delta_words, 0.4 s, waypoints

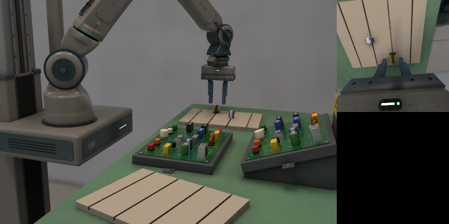R 172 270 1274, 0 100 1, -95 0 30, 34. Camera 327, 0 24 97, 100 -1 0

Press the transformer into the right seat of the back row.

R left 1 down 28 near 1
